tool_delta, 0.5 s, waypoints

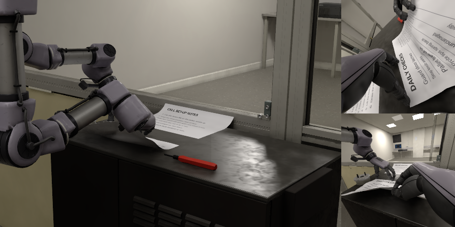R -122 441 1542, -43 67 60, 58 -30 76, 12, tips 21 40 124, 21 54 123, 5 80 125, -14 80 122, -35 80 110. L -147 502 1754, 5 100 5, -85 2 53, 96, tips 12 10 123, 26 -104 125, 5 -105 125, -16 -104 122, -39 -100 105. Base. Camera 515, 0 25 97, 100 -1 0

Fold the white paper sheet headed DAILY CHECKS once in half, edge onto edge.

R508538491527500528488t501506498i499492496m500500500r500500500 L500500500500500500500t500500500i500500500m500501501r500500500l499498499
